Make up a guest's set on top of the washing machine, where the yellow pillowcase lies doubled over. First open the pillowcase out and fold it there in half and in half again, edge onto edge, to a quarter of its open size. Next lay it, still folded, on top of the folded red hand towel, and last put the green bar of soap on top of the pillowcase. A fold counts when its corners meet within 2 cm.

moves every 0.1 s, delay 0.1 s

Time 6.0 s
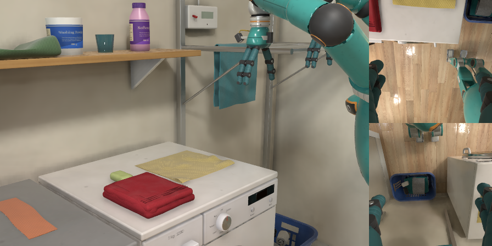C513 R625525612499600500429499429126t500425646i512574647m488574647e683474659 L557532544500600500571500571126t500575645i512426647m488426647e585495478

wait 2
R501498498500499500500
R504496495499497501500
R506494492499496502500e501502503
R508491490499494502500e500504504
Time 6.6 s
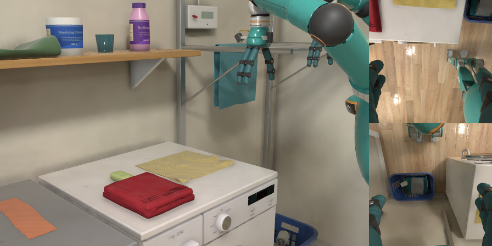C513 R627524610498600499432498427126t500425646i512574647m488574647e683474660 L557532544500600500571500571126t500575645i512426647m488426647e585495478

R511489488498492503500e501503504
R514486486498491504500e504502504
R517484485498490505500e503504506
R519482484498489506500e503504506
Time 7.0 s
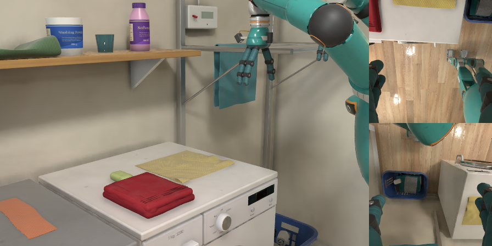C513 R633518604492600496442492419126t500425646i512574647m488574647e685475662 L557532544499600500571500571126t500575645i512426647m488426647e585495478

R522481486498488507500e504505507
R524479487499487508500e506505508
R526478489500486510500e506505508
R528478491500486511500e506506509
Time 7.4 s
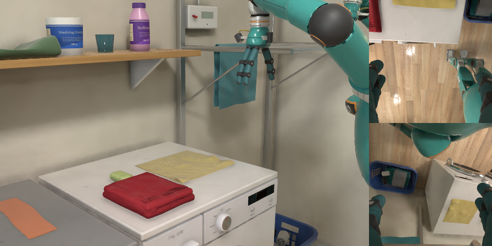C513 R643509598480598492461484409126t500425646i512574647m488574647e687477665 L557532544500600500571500571126t500575645i512426647m488426647e585494478

R530480494500487511500e507507510
R530480497500488513500e508507510
R531480500501488515500e507508510
R531483502501489515500e505510510
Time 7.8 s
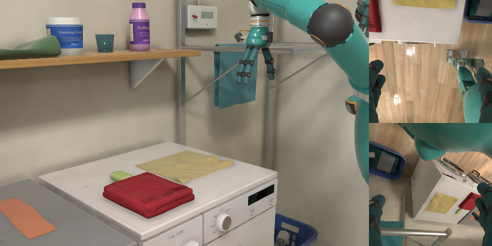C513 R656500597463592486483479404126t500425646i512574647m488574647e690481670 L557532544500600500571500571126t500575645i512426647m488426647e584495478

R530484505502490516500e508507508
R529486507502492517500e510507509
R527489509502493517500e509509510
R525490510502494517500e508509509
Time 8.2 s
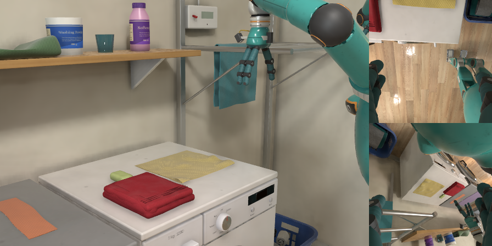C513 R668493600442579482501479402126t500425646i512574647m488574647e694484674 L557532544500600500571500571126t500575645i512426647m488426647e584495478

R523492510502495516500e508508508
R522494510502496516500e508507506
R519495511502498516500e508508507
R517495510502499515500e510506507
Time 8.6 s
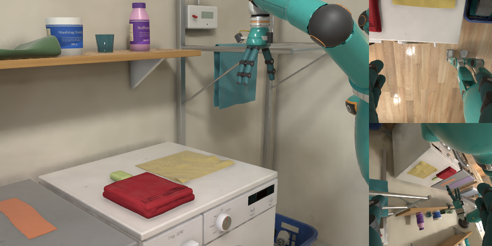C513 R677490604425563480511483402126t500425646i512574647m488574647e698488678 L557532544500600500571500571126t500575645i512426647m488426647e585494478

R514497510501499513500e508508507
R512499509501500511500e505507506
R510498508501500510500e505505504
R508499506501500509500e504504502
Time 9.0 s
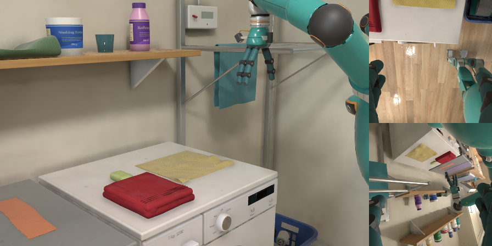C513 R682488609414548481515487402126t500425646i512574647m488574647e701491680 L557532545499600500571500571126t500575645i512426647m488426647e585495478

R506500505501501507500e503503502
R504499504501501505500
R502500502
R501500501500500501500
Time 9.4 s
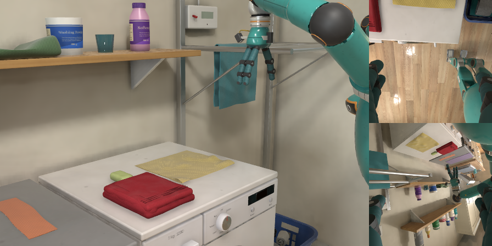C513 R684488610411541482515489402126t500425646i512574647m488574647e702492681 L557532544500600500571500571126t500575645i512426647m488426647e585494478

hold
hold
hold
Re514504505
Re531509509
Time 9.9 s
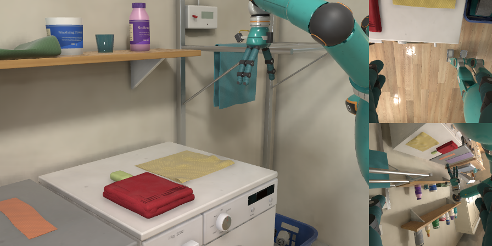C513 R684488610411541482515489402126t500425646i512574647m488574647e704493682 L557532544500600500571500571126t500575645i512426647m488426647e585495478

R501500500e541513511
Re543513508
Re543514506
Re543513502
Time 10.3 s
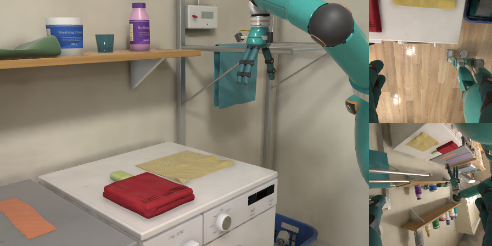C513 R685488610410541482515489402126t500425646i512574647m488574647e722498686 L558532544500600500570500571126t500575645i512426647m488426647e585495478

Re541512499
Re542511496
Re540512494
Re539511492
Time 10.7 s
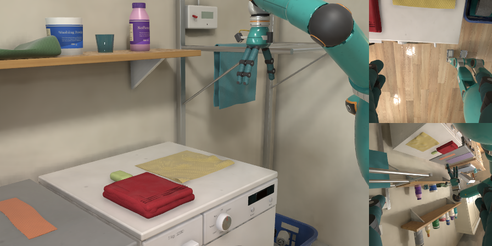C513 R684488610411541482515489402126t500425646i512574647m488574647e741503685 L557532544500600500571500571126t500575645i512426647m488426647e584495478

Re527507492
hold
hold
hold
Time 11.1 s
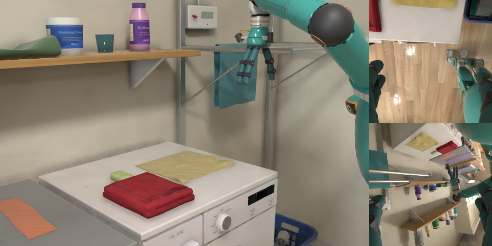C513 R685488610411541482515489402126t500425646i512574647m488574647e748505683 L557532544500600500571500571126t500575645i512426647m488426647e585495478

hold
R498509513492500498500t500501500i500499500m500499500
R495519526485500496500t500504501i500497501m500497501
R492523533482500495500t500517505i500487504m500487504
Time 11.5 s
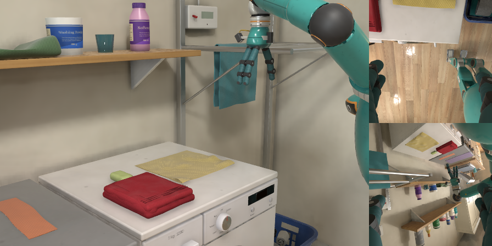C513 R684491614411541478515481403126t500426646i512573647m488573647e740514688 L558532544499600500570500571126t500575645i512426647m488426647e585495478

R493522532483500495500t500504500i500496500m500496500
R495522529484500495500t500500498
R495522527484500495500t500500497i500498498m500498498
R493523524483500495500t500501499i500499499m500499499
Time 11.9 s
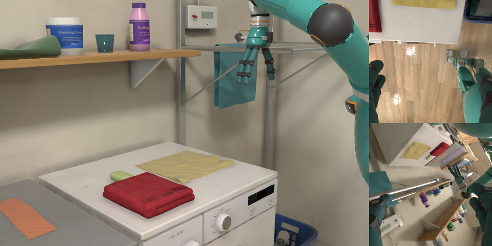C513 R681500627415540467513456411117t500433646i512567648m488567648e730539692 L557532544499600500571500571126t500575645i512426647m488426647e585495478

R491524522483500494500t500503499i500494499m500494499
R491526520484501494500t500503499i500497499m500497499
R491527517484501495500t500503500i500496500m500496500
R490530515483500495500t500503500i500495500m500495500
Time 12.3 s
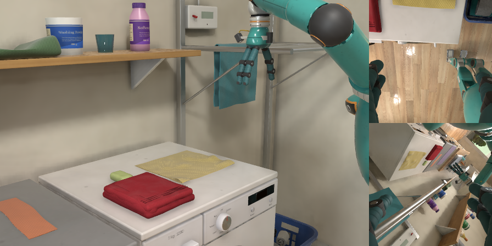C513 R677511636418538457509434425107t500437645i512561647m488561647e727562687 L557532544500600500571500571126t500575645i512426647m488426647e585495478

R488532513483500495500t500507500e511549476
R487534511483500495500t500508500i500496500m500496500e515547472
R488535508484500495500i500495500m500495500e507545469
R488535505484500496500t500501500e501543466
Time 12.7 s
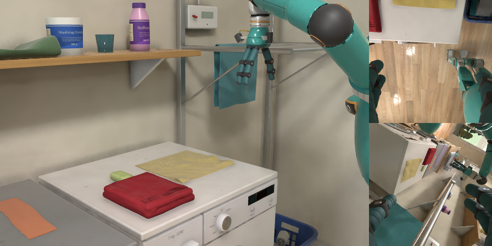C513 R672526641421532447503417445095t500444645i512556647m488556647e730583675 L557532545500600500571500571126t500575645i512426647m488426647e585495478

R487537502484500495500t500504500i500495500m500495500e502541463
R486541499484500495500i500495500m500495500e502540459
R486542497485501495500t500506500i500495500m500495500e502537454
R484545495485501495500t500502500i500495500m500495500
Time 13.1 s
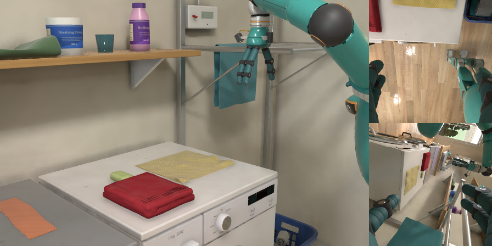C513 R666542641423524440497406467085t500448645i512550647m488550647e731601657 L557532545500600500571500571126t500575645i512426647m488426647e584495478

R481546493486500496500t500502500i500495500m500495500
R477545492489500497500t500502500i500496500m500496500
R473542491493500498500t500503500i500497500m500497500
R469540490496500498500t500504500i500498500m500498500
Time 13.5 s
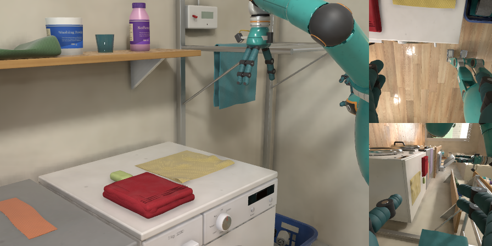C513 R657562638424516437492401485077t500451645i512545647m488545647e731611636 L557532544500600500571500571126t500575645i512426647m488426647e585495478

R468538489497500498500t500504500i500498500m500498500e488510469
R467537488497501499500t500501500i500499500m500499500e486508470
R468534489498501499500t500507500i500493500m500493500e488506474
R480522493t500502500i500499500m500499500
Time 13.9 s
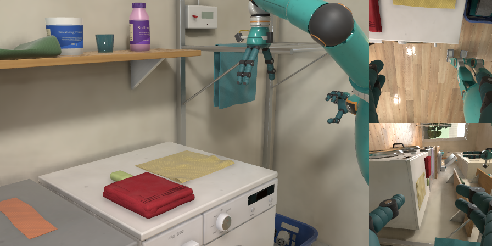C513 R643579633425514436490401491072t500454645i512543647m488543647e726615623 L557532544499600500571500571126t500575645i512426647m488426647e585495478

hold
hold
hold
Ri500501500m500501500
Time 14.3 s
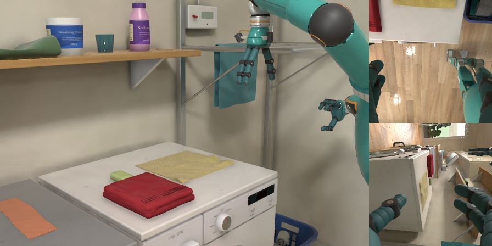C513 R640582631424514436489401491068t500457645i512542647m488542647e725615622 L557532544500600500571500571126t500575645i512426647m488426647e585495478

R500500500
L499500500500499500500
L495501500501496500500
L488502501503491501500
L479504502506484501500e490516499
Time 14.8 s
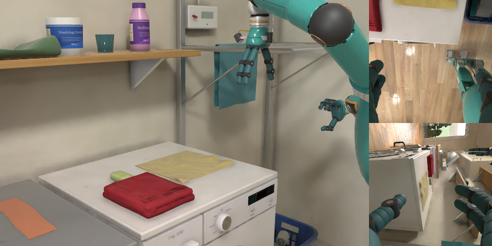C513 R640582631424514436489401491069t500456645i512543647m488543647e725615622 L556532544499600501567500574126t500575645i512426647m488426647e584495478

L471507503508478501500e484524501
L465510506508472500500e481527503
L461513510508468499500e480526508
L458518515508466498500e477528514
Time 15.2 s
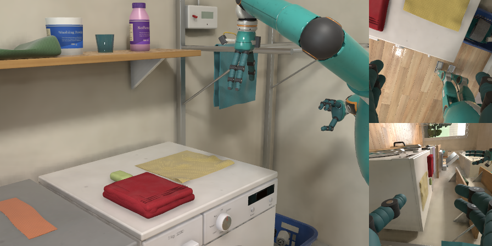C513 R640582631424514436489401490069t500456645i512543647m488543647e725615622 L542535546496599512537490592126t500575645i512426647m488426647e576507479

L457520520508465498500e476529519
L458521526506464497500e475526525
L462521532505464497500e477522531
L467519536503466499500e479517535
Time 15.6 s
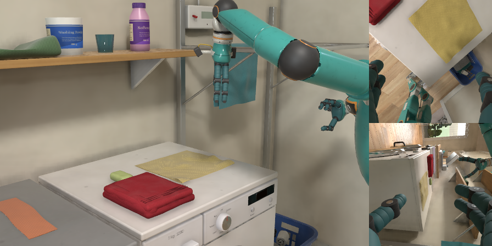C513 R640582631424514436489401491069t500456645i512543647m488543647e725615622 L524544556493598520485479597126t500575645i512426647m488426647e566518490

L471516537502469500500e482512537
L476512536501473501500e486507536
L482508533500477502500e489503534
L487505529500481503500e492501529
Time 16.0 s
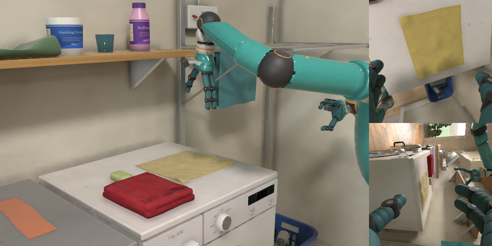C513 R640582631424514436489401491069t500456645i512543647m488543647e725615622 L512550571485597518445477580126t500575645i512426647m488426647e559522506

L491502523500486503500e495500522
L494500514501491502500e498499512
L497501507
L499500502500499501500
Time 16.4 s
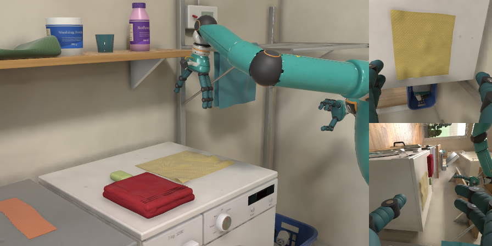C513 R640582631424514436489401491069t500456645i512543647m488543647e725615622 L508551579479597515432475568126t500575645i512426647m488426647e557522513

L500500500
hold
hold
R500503500499500499500e505501503 L500504500
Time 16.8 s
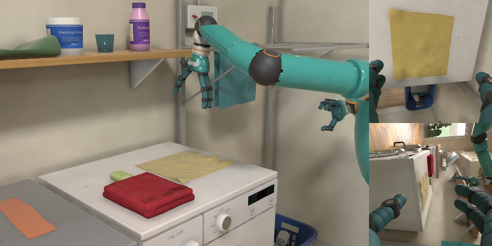C513 R640582631424514436489401491069t500456645i512543647m488543647e725615622 L508551580479597515432475568126t500575645i512426647m488426647e557522513

R500510500e514505510 L499513501499500499500e496510501
R500518500499500499500e521511515 L499521501e493519501
R500523500499500499500e521517517 L499526501499500499500e492525499
R500524500499500500500e519519516 L499525500e493526497
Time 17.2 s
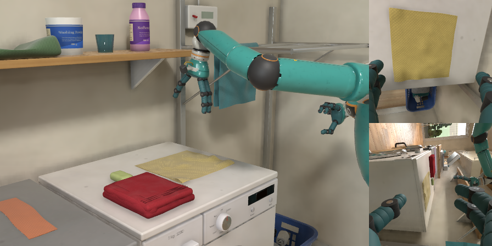C513 R640588631425515436487401492069t500456645i512543647m488543647e733619627 L507558580480597513431477569126t500575645i512426647m488426647e555529513

R501526499e518519514 L500525500e494527497
R501522500e513519513 L501520499e495525497
R500520500e510519512 L500519499e496524498
R500519500e508518512 L500518500e497522498
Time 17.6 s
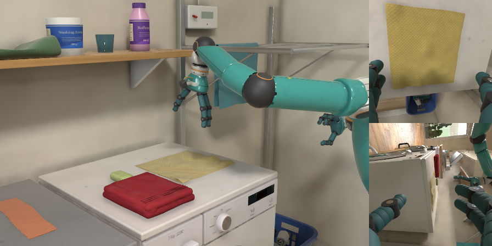C513 R640599631425514436487401493069t500456645i512543647m488543647e739628633 L507569580480597513431477569126t500575645i512426647m488426647e552540511

R500518500501500501500e507518511 L500517500e497522499
R500518500e507518510 L501517499e497522499
R500518500e507517510 L501517499501500500500e498522498
R500518500e507516510 L500517500e498521498
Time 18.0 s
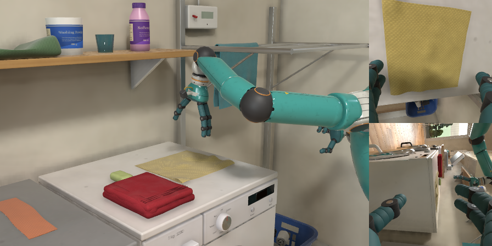C513 R640608631425515436488401492069t500456645i512543647m488543647e742636638 L508577580480597513431476569126t500575645i512426647m488426647e551550511

R500518500e508515510 L500517500e498521499
R500518500500500501500e508514511 L500516500500500501500e498521500
R500516501e507514513 L500514499e498521500
R500511501e506511514 L500509499e498518501
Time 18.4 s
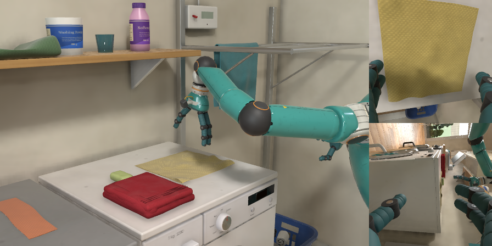C513 R640615631425514436488401492069t500456645i512543647m488543647e745642643 L508585580479597514431475568126t500575645i512426647m488426647e550559511

Re505503512 L500503500501500500500e499509501
R500500500501500501500
hold
hold
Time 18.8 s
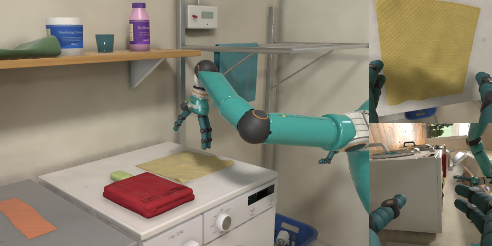C513 R640617631425514436490401490069t500456645i512543647m488543647e747643646 L508585580479597515431474568126t500575645i512426647m488426647e550561511

hold
hold
hold
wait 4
L487508514498500498500t500497500i500504500m500504500
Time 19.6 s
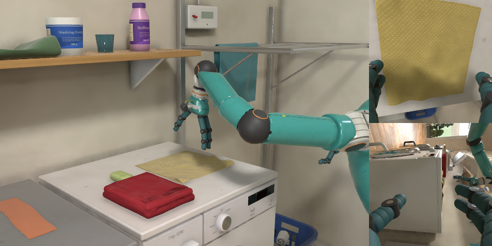C513 R640617631425514436489401491069t500456645i512543647m488543647e747643646 L508586580479597515431474568126t500575645i512426647m488426647e550561511

L474516528496501495500t500488500i500512500m500512500e486512547
L469521535496501494500t500488500i500512500m500512500e488506555
L470519533496500495500t500490500i500511500m500511500e493501555
L474518528496500496500t500493500i500511500m500511500e497500553
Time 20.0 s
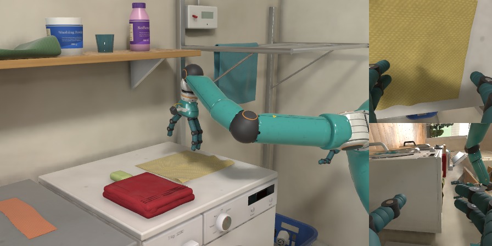C513 R640617632425514436490401491069t500456645i512543647m488543647e747642646 L497592590486598511430483570108t500564646i512438647m488438647e545564532

L478520524497500497500t500494500i500511500m500511500e500500546
L483521518t500495500i500511500m500511500
L488522512t500494500i500511500m500511500
L491520508t500493500i500511500m500511500
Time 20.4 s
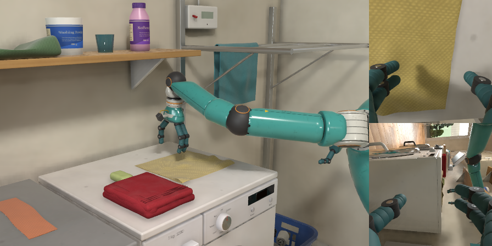C513 R640617632425514436489401491069t500456645i512543647m488543647e747642646 L488601599490599507430488570088t500556646i512451647m488451647e545566547

L494518506t500491500i500511500m500511500
L497514503500500500500t500491500i500512500m500512500
L499511501t500491500i500512500m500512500
L499506500t500491500i500512500m500512500
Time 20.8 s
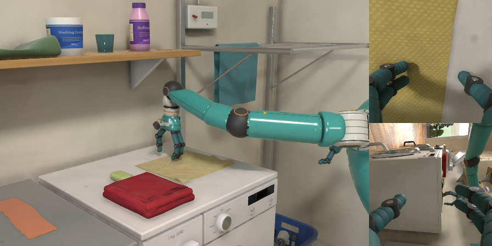C513 R640617632425514436489401491069t500456645i512543647m488543647e747643646 L486608601490599507430488570064t500546646i512465647m488465647e546568549

Lt500491500i500507500m500507500
Lt500489500i500506500m500506500
Lt500488500i500504500m500504500
Lt500494499i500502499m500502499
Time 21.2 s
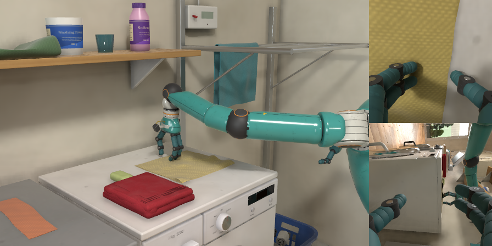C513 R640617631425514436489401491069t500456645i512543647m488543647e747643646 L486609601490599507430488570042t500534646i512475647m488475647e546568549

Lt500490497i500510497m500510497
L500502500t500495500i500501500m500501500
L500503500t500493498i500504499m500504499
Lt500485495i500510497m500510497
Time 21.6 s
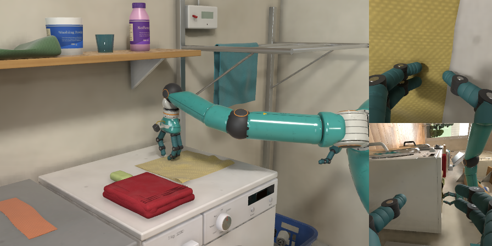C513 R640617631425514436489401491069t500456645i512543647m488543647e747643646 L486609601490599507430488570027t500524645i512480646m488480646e545569549

L500501500t500500501i500497501m500497501
hold
hold
hold
